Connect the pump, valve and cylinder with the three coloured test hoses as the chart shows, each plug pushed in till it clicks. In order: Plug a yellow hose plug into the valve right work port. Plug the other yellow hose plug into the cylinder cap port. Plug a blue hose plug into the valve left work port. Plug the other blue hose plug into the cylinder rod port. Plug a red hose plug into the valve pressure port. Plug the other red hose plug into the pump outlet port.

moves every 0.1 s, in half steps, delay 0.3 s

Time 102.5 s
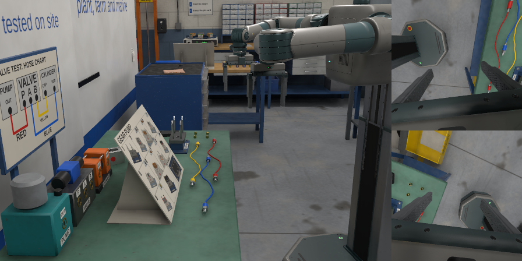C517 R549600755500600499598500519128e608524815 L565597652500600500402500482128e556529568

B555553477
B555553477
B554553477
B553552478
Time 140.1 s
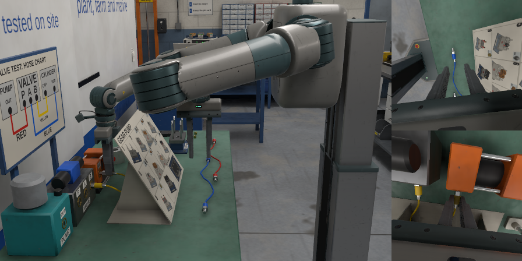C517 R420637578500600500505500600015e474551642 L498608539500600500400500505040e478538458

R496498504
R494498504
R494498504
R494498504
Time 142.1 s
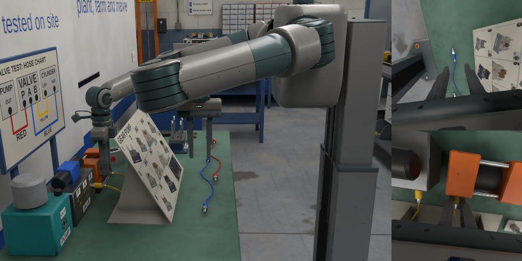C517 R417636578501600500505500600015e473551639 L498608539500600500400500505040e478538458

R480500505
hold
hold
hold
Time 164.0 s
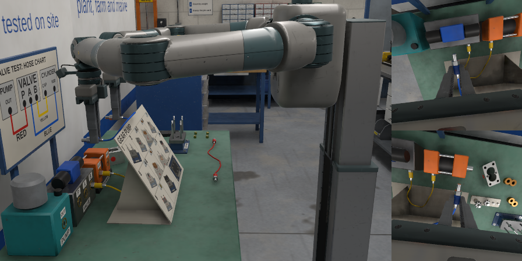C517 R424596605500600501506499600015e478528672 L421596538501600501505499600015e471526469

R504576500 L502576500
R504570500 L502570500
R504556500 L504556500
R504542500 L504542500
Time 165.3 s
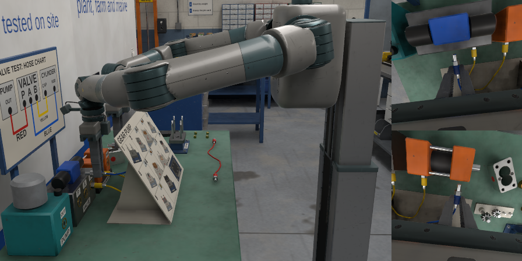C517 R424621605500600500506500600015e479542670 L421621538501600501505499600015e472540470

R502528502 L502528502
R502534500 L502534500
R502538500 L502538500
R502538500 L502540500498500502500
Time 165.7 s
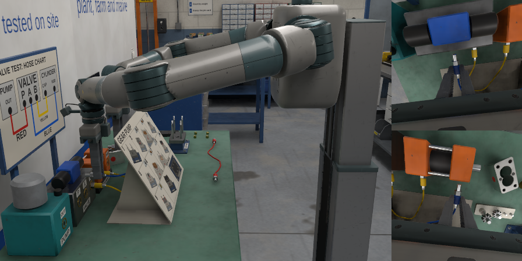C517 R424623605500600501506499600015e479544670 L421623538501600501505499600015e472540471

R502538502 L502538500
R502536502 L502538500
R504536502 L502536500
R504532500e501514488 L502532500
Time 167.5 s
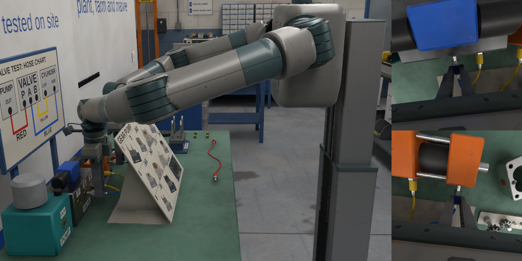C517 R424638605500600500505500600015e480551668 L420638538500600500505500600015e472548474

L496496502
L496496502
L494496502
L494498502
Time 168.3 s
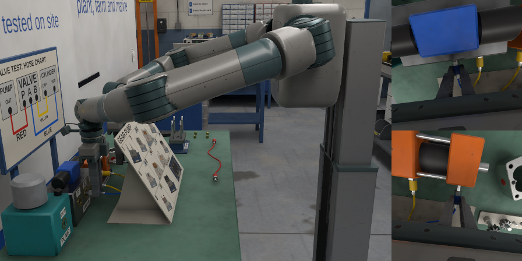C517 R424638605500600500505500600015e480551668 L418637538501600500505500600015e472548476

L492498502
L492498502
hold
L492498502
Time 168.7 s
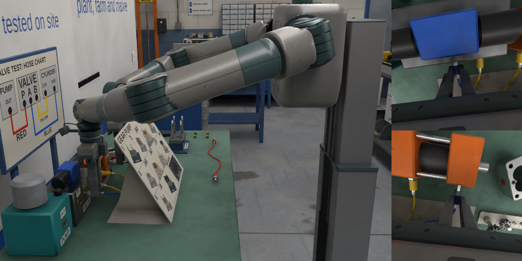C517 R424638605500600500505500600015e480551668 L417637538501600500505500600015e472548476

L490500501
L488500501
L488500501
R500500500 L488500503
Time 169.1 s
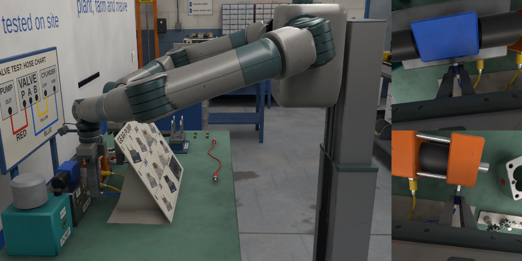C517 R424637605500600500505500600015e480551668 L417637538501600500505500600015e471548477

L486500503
hold
L484500503
hold
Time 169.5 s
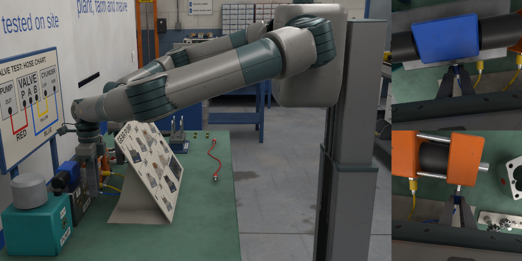C517 R424637605500600500505500600015e480551667 L416637538502600500505500600015e471548478

L488498501
L488498501
L486498501
L484498503
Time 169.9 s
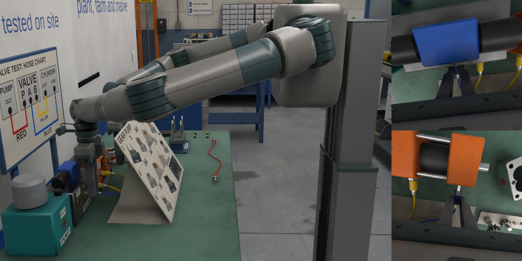C517 R424638605500600500505500600015e480551667 L415637538501600499505501600015e471548479

hold
L482498503
L480500503
R500500500
hold
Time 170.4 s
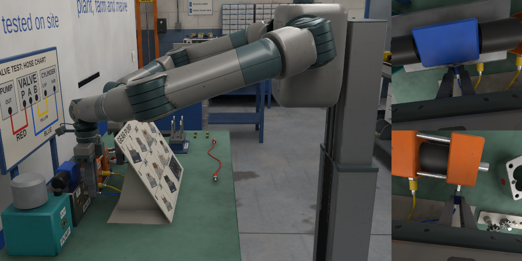C517 R424637605500600500505500600015e480551667 L415637538502600499505501600015e471548479

hold
L486498503
L492498502
L496498502
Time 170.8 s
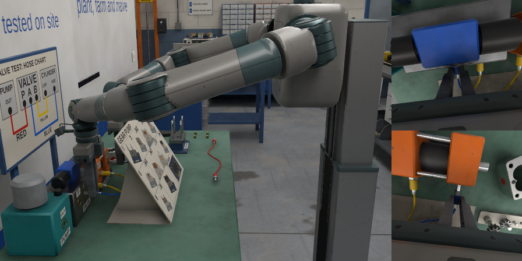C517 R425637605500600500505500600015e480551667 L415637538503600499505501600015e471549480

L500498502
L504498502
L506498502
L508498502
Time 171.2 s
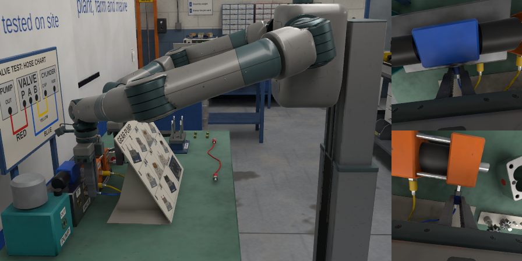C517 R424638605500600500505500600015e480551667 L415638538502600499505501600015e471548479

L510496503
hold
L510496503
hold
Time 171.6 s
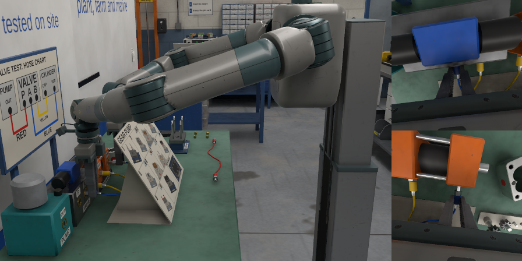C517 R424638605500600500505500600015e480551668 L415638538500600500505500600015e471548478

hold
hold
L504496500500500500500
hold
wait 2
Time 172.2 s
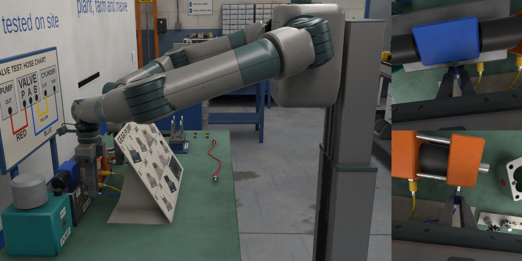C517 R424638605500600500505500600015e480551668 L415638538500600500505500600015e471548477

L504496500
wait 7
L502498500500500500525
hold
hold
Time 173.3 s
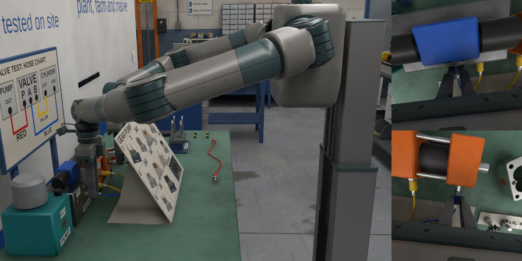C517 R424638605500600500505500600015e480551668 L415638538500600500505500600015e471548477

L502498500
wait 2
L504496500
L508488500
L512476501
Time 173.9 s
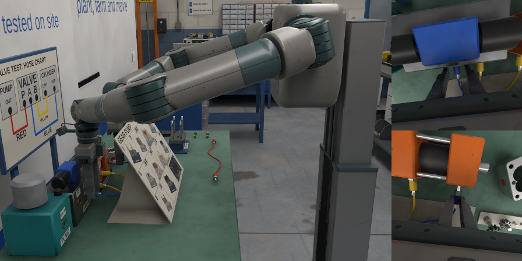C517 R424638605500600500505500600015e480551668 L415638538500600500505500600040e471548477

L510460501
L508446500
L506432502
L506420500
L506412500
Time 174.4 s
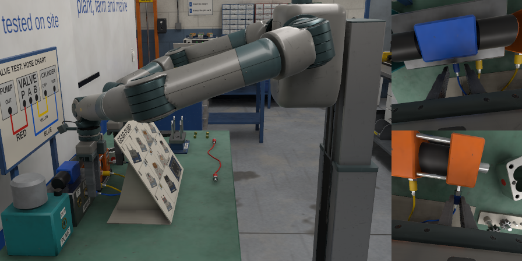C517 R424638605500600500505500600015e480551668 L416635538500600500505500600040e471547476

L506408498
L508408500
L508408500e494450496
L508408500
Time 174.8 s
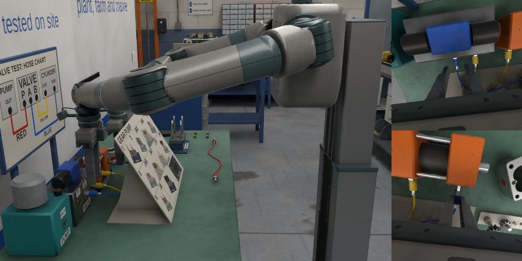C517 R424638605500600500505500600015e480551668 L417624538500600500505500600040e471542474

L508408498
L508408500
L510410501
L510410501
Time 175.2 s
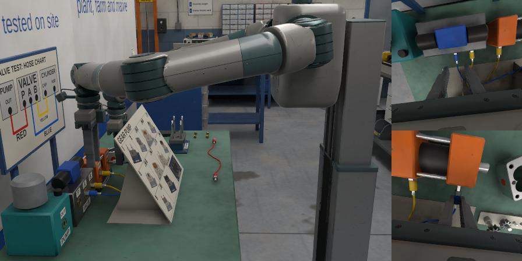C517 R424638605500600500505500600015e480551668 L417610538500600500505500600040e471534472

L510408499
Re498502494 L510408499e498452502
L510410499
L510416501
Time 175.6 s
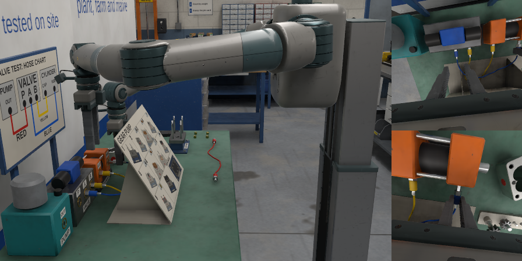C517 R424638605500600500505500600015e480551668 L418598538500600500505500600040e470527470

L510424501
L508436500
L506450498
L506468498
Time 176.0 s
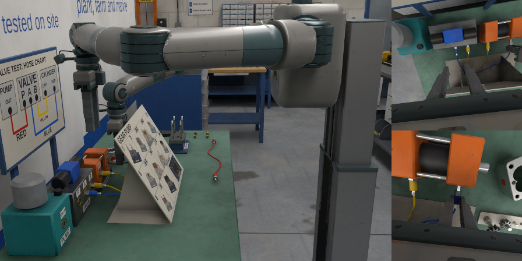C517 R424638605500600500505500600015e480551668 L420583538500600500505500600040e471520470

L504482500
hold
hold
hold
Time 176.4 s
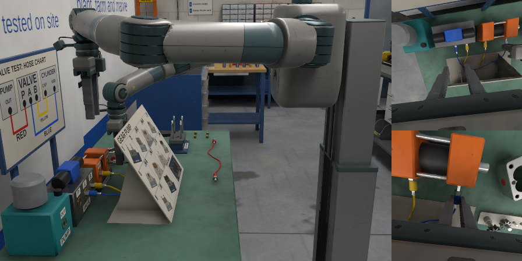C517 R424638605500600500505500600015e480551668 L420574538500600500505500600040e471515470

hold
R500496500
R498496500
R496496500
R494498500
R494498500
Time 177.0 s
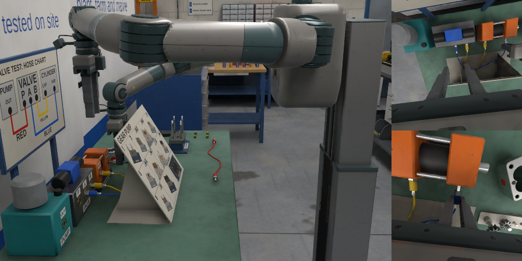C517 R424638605500600500505500600015e480551668 L420574538500600500505500600040e471515470

R494498500
R496498500
R496498502
R494498502
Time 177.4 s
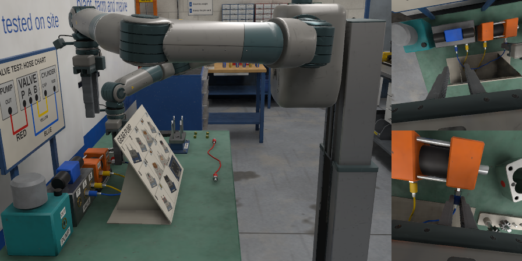C517 R423638605500600500505500600015e480551667 L420574538500600500505500600040e471515470

R492498502
hold
R494498500
R492498502
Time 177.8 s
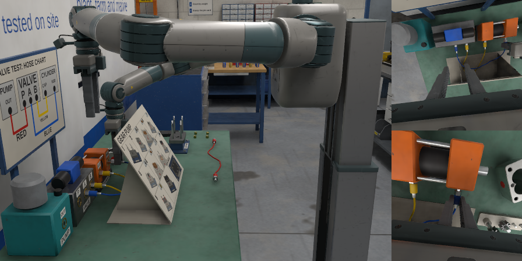C517 R422637605500600500505500600015e480551666 L421573538500600500505500600040e471515470

R490498501
R490498501
R492498500
R492498500
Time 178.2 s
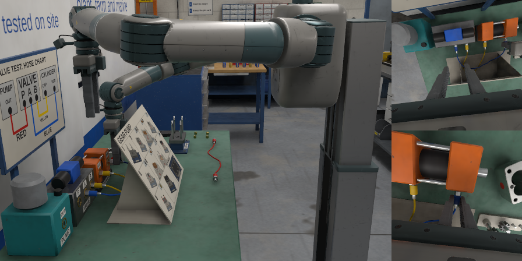C517 R421637605501600500505500600015e479551665 L421573538500600500505500600040e471515470

R490498501
hold
R488500501
R486500501
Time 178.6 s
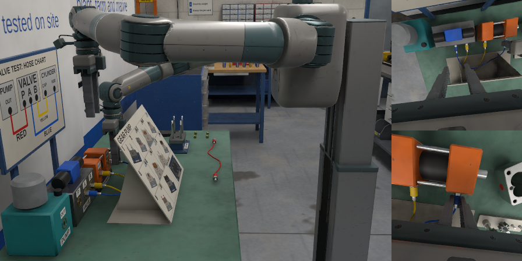C517 R420637605501600500505500600015e479550665 L421573538500600500505500600040e471515470

hold
R486500501
R484500501
hold
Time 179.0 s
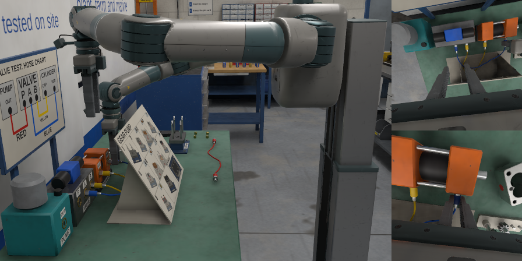C517 R420637605502600500505500600015e479551664 L421573538500600500505500600040e471515470

R488500501
R488500501
R486500501
hold
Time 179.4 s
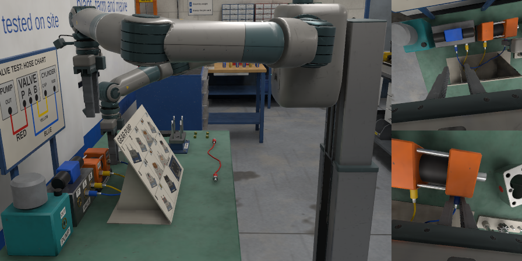C517 R419637606501600500505500600015e479550663 L421573538500600500505500600040e471515470

R484500503
R482500503
R480500503
hold
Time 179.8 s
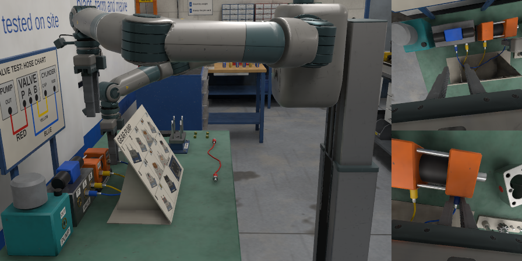C517 R419637606502600500505500600015e478551662 L421573538500600500505500600040e471515470

R478500503
hold
hold
hold
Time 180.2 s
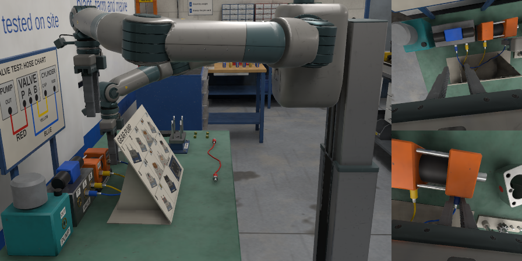C517 R419637606503600500505500600015e478551662 L421573538500600500505500600040e471515470

R484500503
R488500501
R494500502
R498500502
R500500502
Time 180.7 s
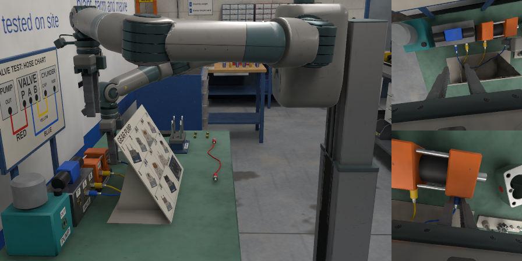C517 R419637606503600500505500600015e478551661 L421573538500600500505500600040e471515470

R502498500
R506498500
hold
R508498500
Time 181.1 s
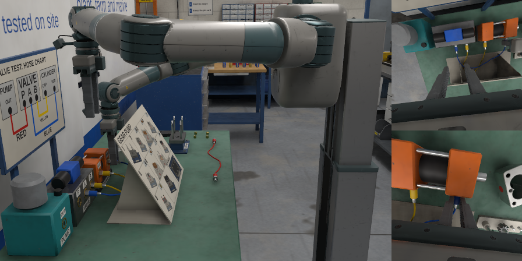C517 R419637606502600500505500600015e478551663 L420574538500600500505500600040e471515470

hold
hold
hold
hold
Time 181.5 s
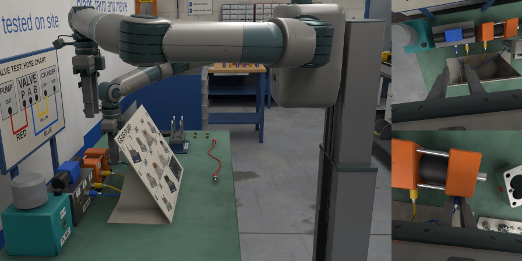C517 R419638606500600500505500600015e479550664 L420574538500600500505500600040e471515470

R504496500
hold
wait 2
R504496500500500500525
hold
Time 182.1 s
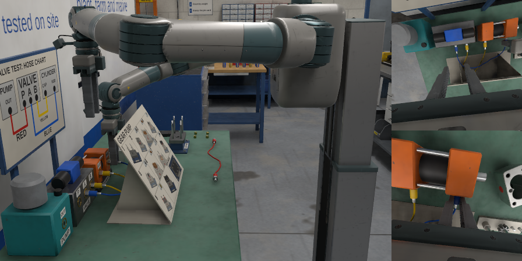C517 R419638606500600500505500600015e479550665 L420574538500600500505500600040e471515470

hold
hold
hold
hold
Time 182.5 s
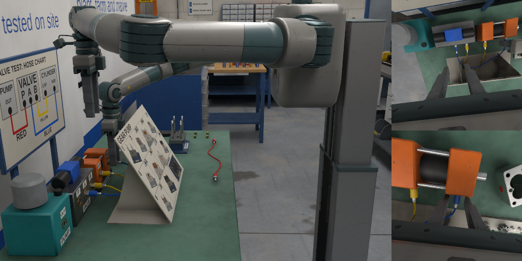C517 R419637605500600500505500600040e479550664 L420573538500600500505500600040e471515470

R504496500
R508488500
R508474502
R508458502
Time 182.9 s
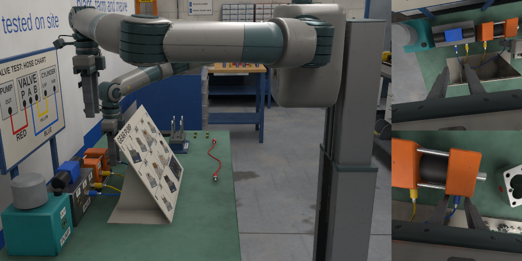C517 R419637606500600500505500600040e479550664 L420574538500600500505500600040e471515470

R506442502
R506428500
R506420500
R508416498
